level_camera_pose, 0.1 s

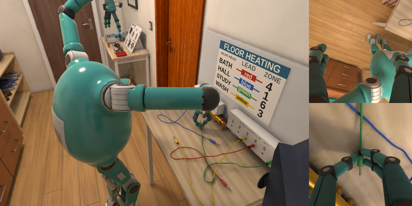R 257 755 901, 0 100 0, -100 0 4, 6, tips 0 -13 145, 12 9 146, -12 11 147. L -263 267 1262, 0 100 0, 63 0 -77, 126, tips 0 75 145, 12 -74 147, -12 -74 147. Base. Camera 786, -1 55 83, 100 3 0
R564689475500600500400500504006t500500500i500500500m500500500 L434567565500600500563500423126t500500500i500500500m500500500 B500500500

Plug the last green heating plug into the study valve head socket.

R564688476500600500400500506000t500516493i500488495m500486494
